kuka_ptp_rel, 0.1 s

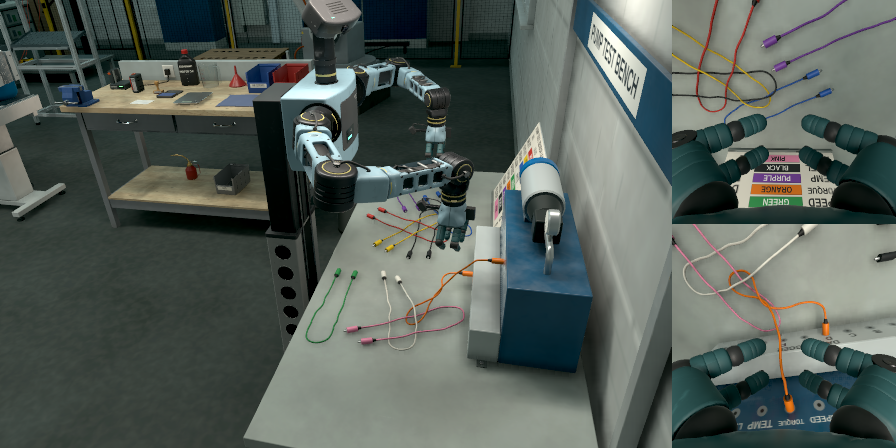R joints 81 68 -89 111 84 -84 -37, 440 -294 181, 2 0 -100, 16 99 0, 30, tips 19 -23 110, 19 23 109, -19 22 109, -19 -23 109. L joints 75 73 -84 134 81 -86 -30, 349 238 185, 0 -1 -100, 1 100 -1, 29, tips 19 23 109, 19 -23 110, -19 -23 110, -19 23 110. Torso joints 813. Base. Camera 482 -1443 917, -25 83 -50, 97 25 -6

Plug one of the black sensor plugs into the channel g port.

R: PTP_REL {A1 0.56, A2 -1.17, A3 -2.00, A4 3.29, A5 -1.24, A6 0.55, A7 11.61}
R: GRIP(29.0)
L: PTP_REL {A1 0.04, A2 0.01, A3 0.04, A4 0.00, A5 0.07, A6 -0.04, A7 -0.02}
L: GRIP(29.4)
